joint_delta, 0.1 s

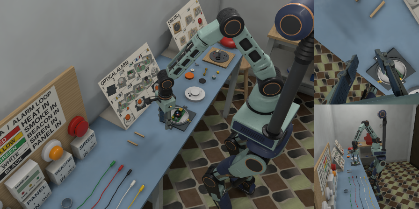R joints -33 33 11 109 -9 39 -18, 382 308 908, 0 0 -100, 92 -39 0, 48. Torso joints 380. Base. Camera -204 1108 2046, 43 -55 -71, -79 -62 -1

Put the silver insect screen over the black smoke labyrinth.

B496532500
